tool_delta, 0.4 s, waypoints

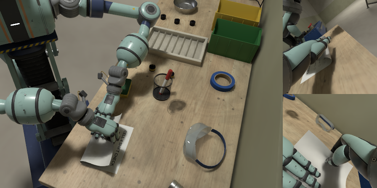R -86 864 501, 17 99 -5, 95 -17 -27, 0, tips 16 40 124, 17 54 125, 6 44 70, -10 42 61. L -131 937 619, -5 97 -23, 30 24 92, 30, tips 56 -104 74, 27 -143 96, 4 -154 101, -17 -145 98. Camera 1830, 2 77 64, 100 -2 0

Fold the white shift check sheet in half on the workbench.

R499507490500500500503t499495499i499505500m500500505r500499504 L500507527500500500500t501500501i500500500m500499499r500500500
